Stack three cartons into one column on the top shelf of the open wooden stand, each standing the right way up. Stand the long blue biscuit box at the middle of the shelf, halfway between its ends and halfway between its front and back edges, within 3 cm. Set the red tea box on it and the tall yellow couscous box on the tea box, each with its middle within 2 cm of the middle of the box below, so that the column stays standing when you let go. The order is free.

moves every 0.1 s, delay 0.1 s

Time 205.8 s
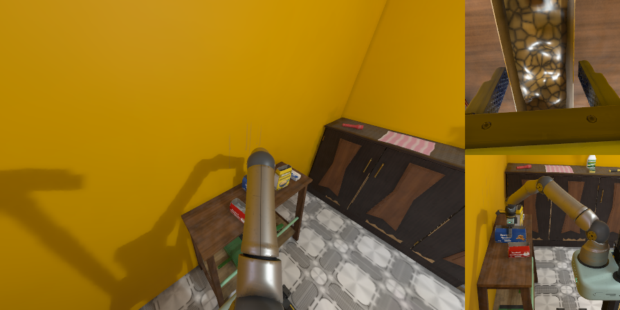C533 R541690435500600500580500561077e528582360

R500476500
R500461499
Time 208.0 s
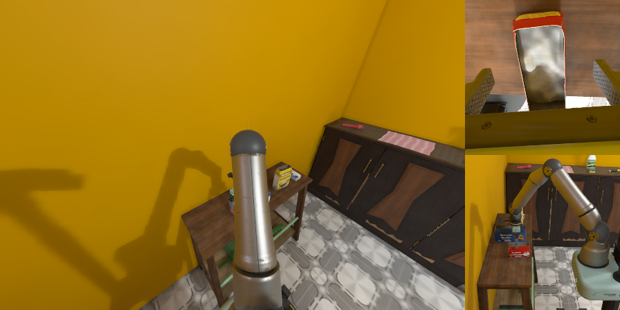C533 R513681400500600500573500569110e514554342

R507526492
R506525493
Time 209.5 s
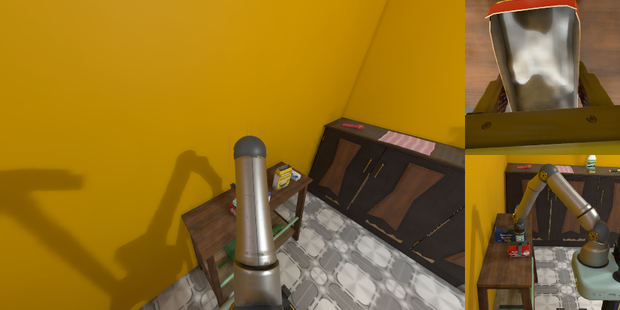C533 R517696396500600500573500569065e516562348

R503458504500495500500
R506454508500491500500
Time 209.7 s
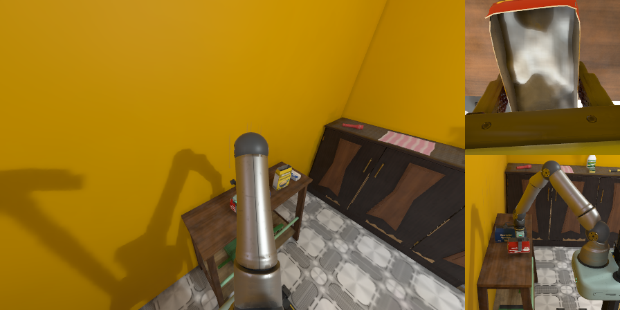C533 R518688397500600500571500571065e516557345

R509455512500486500500
R513460520500483500500
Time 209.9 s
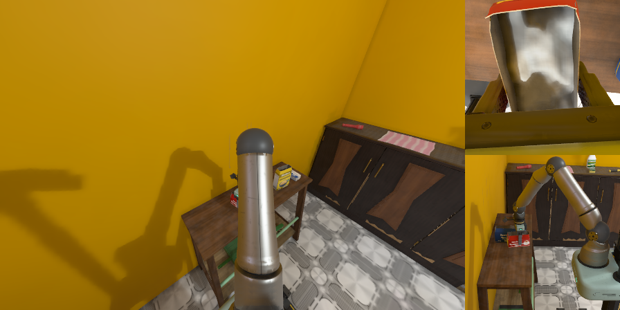C533 R519678399500600500565500576065e518552340

R517466526500482500500
R522477533500481500500
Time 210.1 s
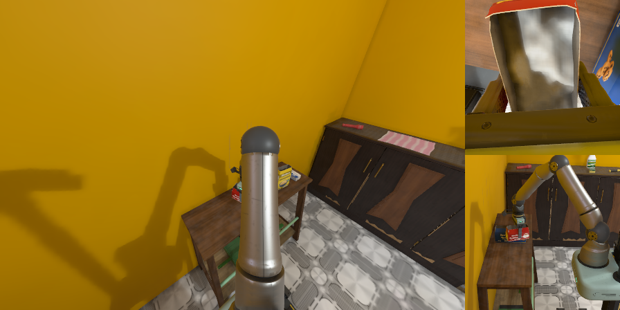C533 R521671402500600500557500582065e521549337

R525486537500481500500
R526494539500482500500
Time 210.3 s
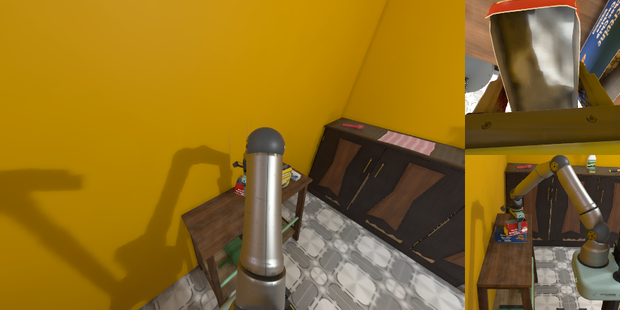C533 R526665409500600500544500590065e524551338

R526499539500482500500
R526503538500486500500
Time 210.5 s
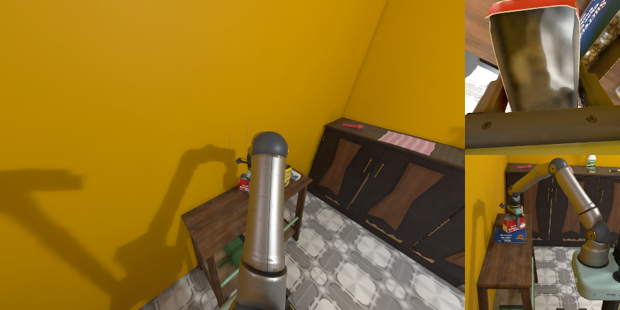C533 R533664420500600500527500596065e528555342

R524505536501491500500
R518508526501495500500
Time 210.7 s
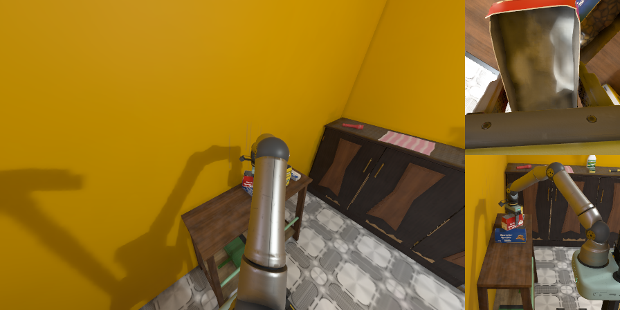C533 R539665428500600499518501598065e532562347

R511509516501498500500
R504505508
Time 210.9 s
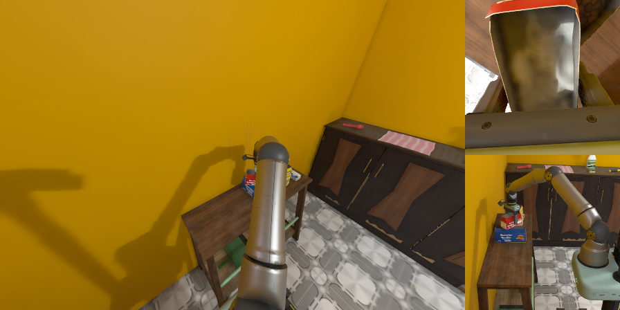C533 R542666432500600499515501599065e535568351

R501501502
hold
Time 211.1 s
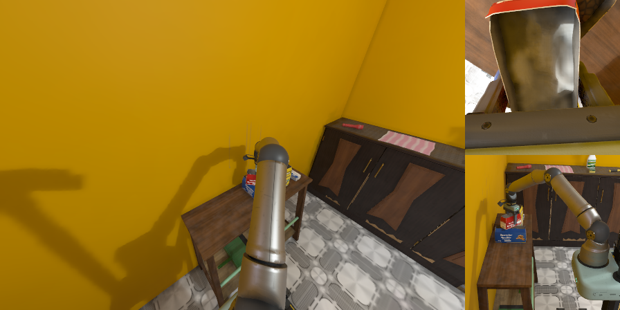C533 R543668435500600500514500599065e535571353

hold
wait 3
R499499500
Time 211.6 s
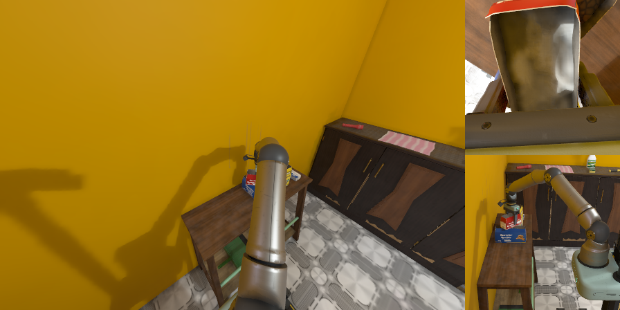C533 R543668435500600500514500599065e535570353

hold
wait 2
R500505500
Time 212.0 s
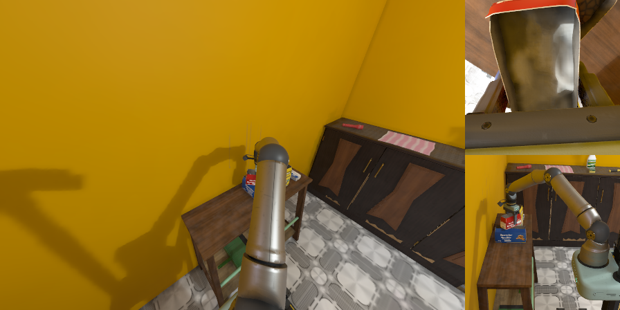C533 R543667435500600500514500599065e535570353

R500509500
R500510500
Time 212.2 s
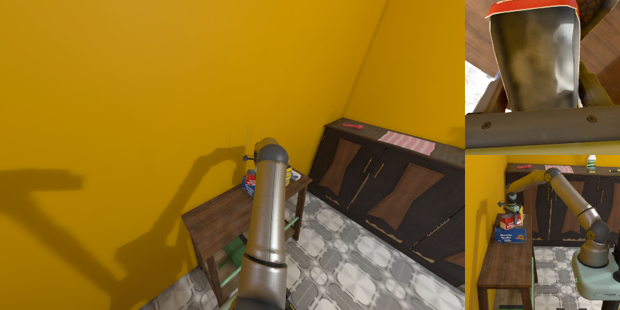C533 R543669435500600500514500599065e535571353

R501507500
hold
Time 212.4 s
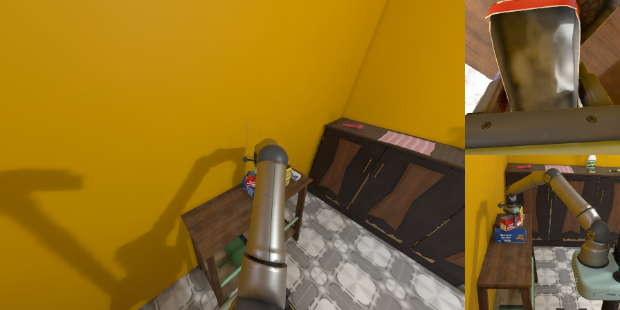C533 R543671435500600500514500599065e535572354

R500501499
hold
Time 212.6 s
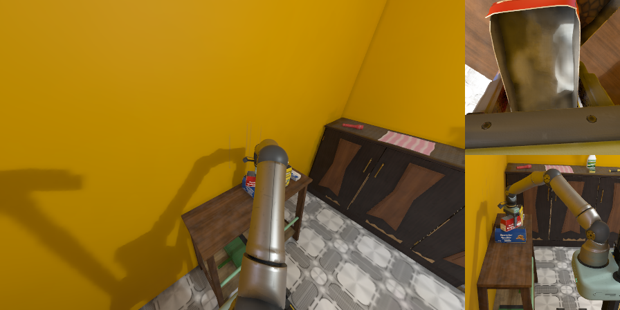C533 R543671435500600500514500599065e535572354

R500501500
R500500500
hold
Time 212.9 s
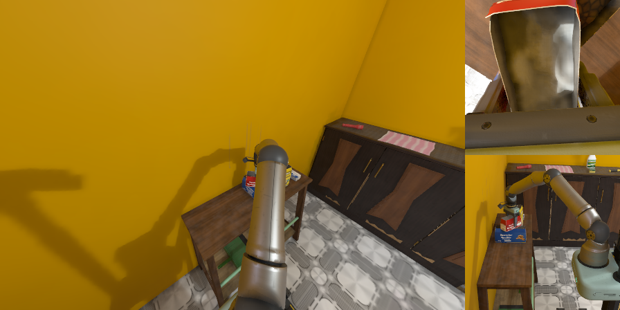C533 R543671434500600500514500599065e535572354

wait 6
R500500500500500500523
hold
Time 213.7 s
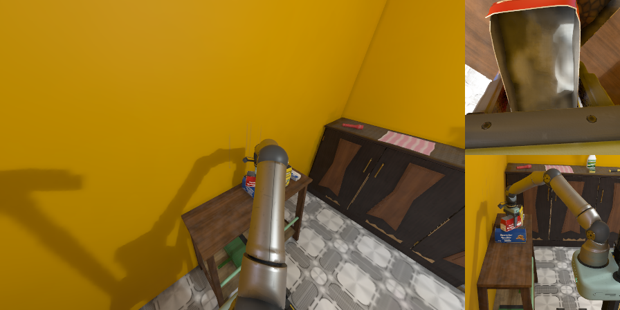C533 R543671434500600500514500599065e535572354

hold
hold
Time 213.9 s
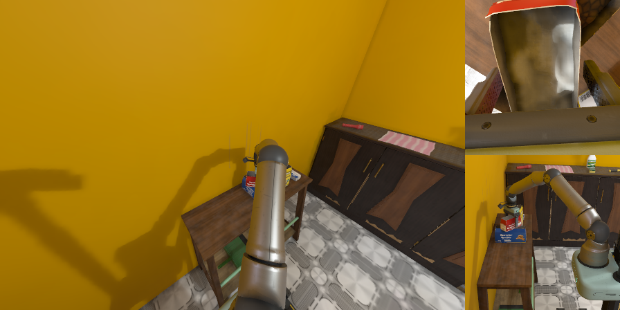C533 R543671434500600500514500599088e535572354

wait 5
R501500500
hold
hold
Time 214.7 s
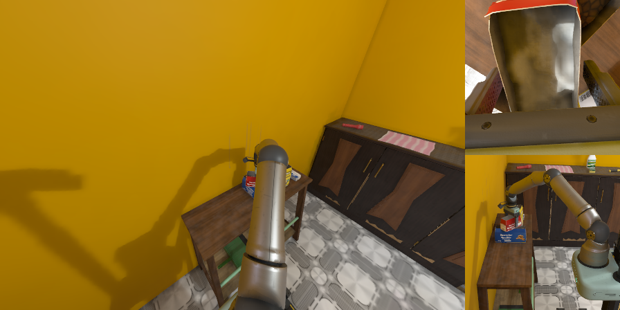C533 R543671434500600500514500599088e535572354

R500498500499499500522
R500489500
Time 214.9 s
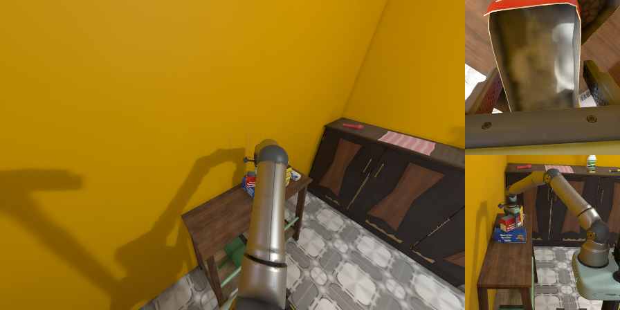C533 R543671434500600500514500599088e535572354

R500478501500500500500
R502464501
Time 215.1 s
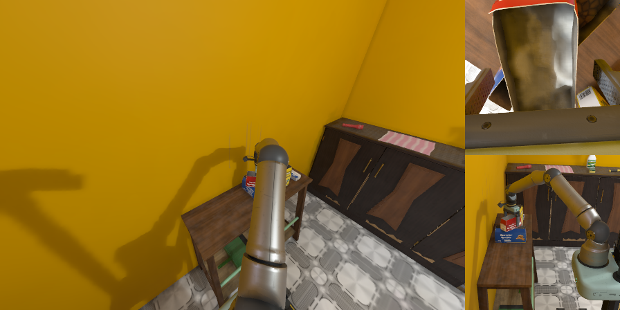C533 R543668434500600499514501599110e535572353

R505456501500497500500
R512463502500486500500
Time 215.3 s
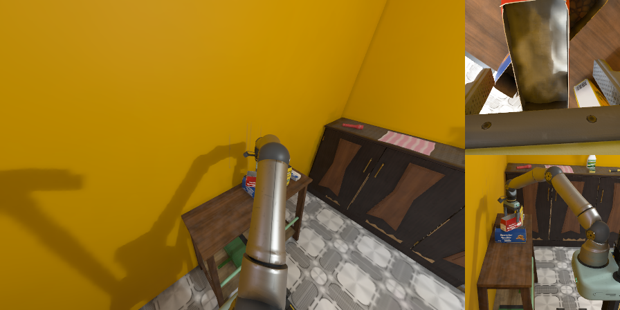C533 R544659435500600500513500599110e535569351

R520478503500474500500
R525492504500467500500
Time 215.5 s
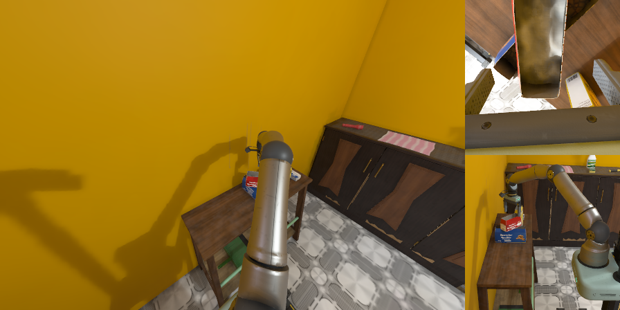C533 R547652435500600500499500600110e537566350

R526500504500466500500
R525505504500473500500
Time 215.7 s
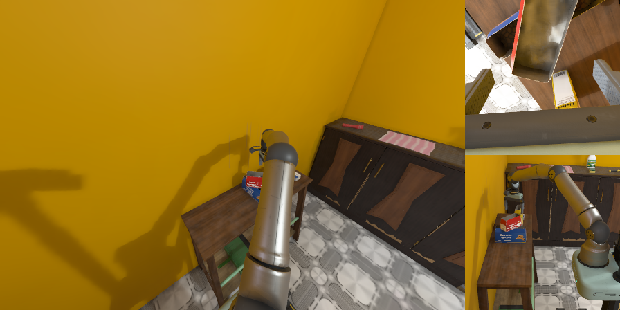C533 R553651436500600500473500596110e540567350

R521506503500483500500
R512504501500492500500
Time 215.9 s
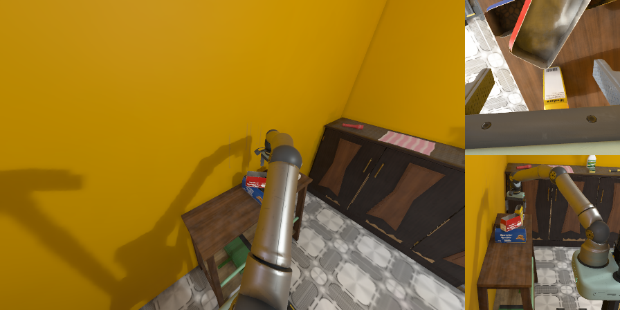C533 R558652437500600500456500590110e544570350

R504501500500497500500
hold
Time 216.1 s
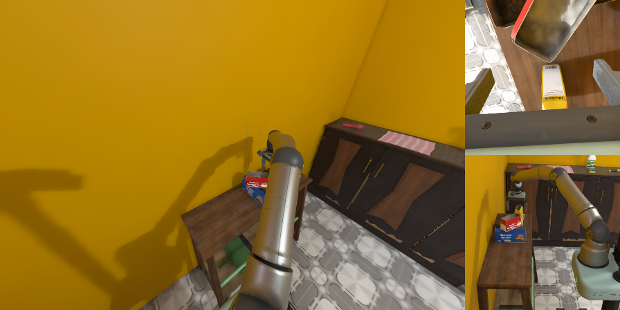C533 R560653437500600500452500588110e546572351

R500500500
B500499500
B500491500
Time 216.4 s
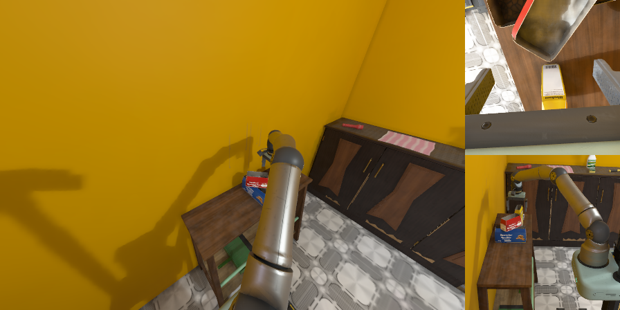C533 R560652437500600500451500587110e546572351

B500477500
B500463500
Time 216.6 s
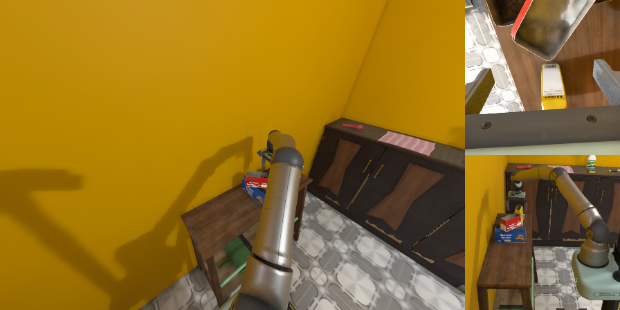C533 R560652437500600500451500587110e547572351

B500452501
B500446501
